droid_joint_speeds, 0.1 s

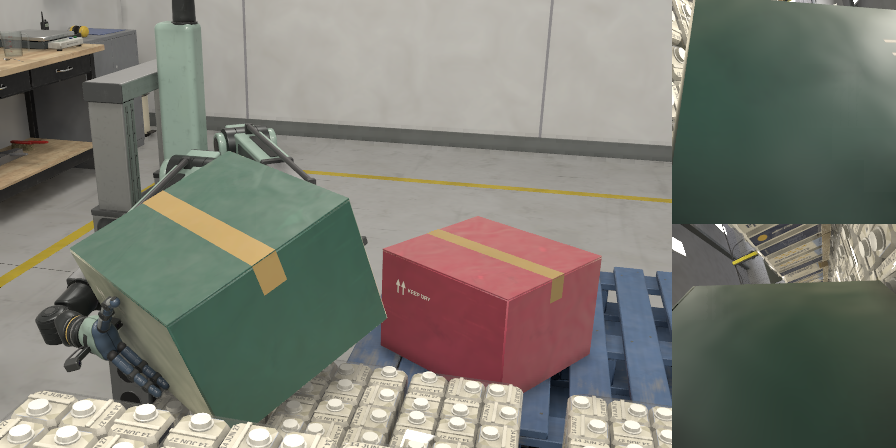R joints 91 80 221 100 -73 96, 268 -883 946, 94 -33 11, 21 26 -94, 126, tips 0 -101 126, 12 102 129, -12 104 127. L joints -52 87 251 95 -26 67, 512 -600 999, 21 -98 0, -29 -7 95, 126, tips 0 102 125, 12 -102 129, -12 -99 131. Torso joints 522. Camera 909 -1979 1627, -24 91 -35, 97 26 0

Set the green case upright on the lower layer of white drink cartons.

[-0.02, 0.03, -0.019, -0.07, 0.04, -0.05, 0.00, 0.000, 0.000, 0.000, 0.000, 0.000, 0.000, 0.000, 0.000, 0.000, 0.02, 0.18, -0.054, -1.94, -0.24, 1.80, 0.00, 0.000, 0.000, 0.000, 0.000, 0.000, 0.000, 0.000, -0.013, -0.016, -0.001]
